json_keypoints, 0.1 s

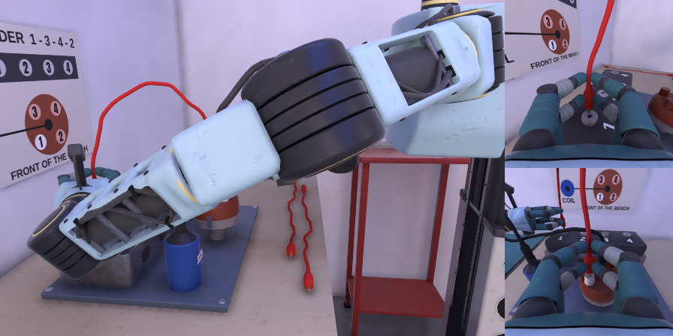R 426 126 180, 97 20 -14, 20 -98 1, 3, tips 18 -9 132, 19 11 132, -19 11 130, -19 -11 130. L 618 271 182, 55 -84 0, -84 -55 0, 3, tips 18 9 132, 19 -10 131, -19 -12 130, -19 13 130. Base. Camera 201 746 366, 26 -93 -28, -96 -26 -2
{"right": {"points": [310.0, 102.0, 197.2, 423.9, 137.3, 180.0, 428.6, 114.8, 180.3], "thumb": [18.2, -8.5, 132.3], "index": [18.6, 10.6, 132.1], "middle": [-18.6, 11.0, 130.3], "ring": [-18.6, -10.7, 129.9]}, "left": {"points": [552.9, 371.5, 182.5, 608.9, 264.8, 182.2, 627.8, 277.1, 182.3], "thumb": [18.4, 8.7, 131.8], "index": [18.6, -10.1, 131.4], "middle": [-18.6, -12.1, 130.3], "ring": [-18.6, 12.7, 130.3]}, "base": [0.0, 0.0, 0.000]}

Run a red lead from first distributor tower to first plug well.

{"right": {"points": [310.0, 102.3, 194.8, 424.3, 136.2, 177.5, 428.4, 116.6, 177.7], "thumb": [18.2, 1.1, 128.3], "index": [18.6, -2.1, 127.0], "middle": [-18.6, 4.7, 128.1], "ring": [-18.6, -5.0, 127.9]}, "left": {"points": [552.9, 371.7, 182.3, 610.0, 265.6, 182.1, 626.8, 276.5, 182.2], "thumb": [18.5, -19.1, 114.0], "index": [18.6, 28.0, 104.0], "middle": [-18.6, 23.4, 106.6], "ring": [-18.6, -22.6, 106.6]}, "base": [0.0, 0.2, 0.000]}
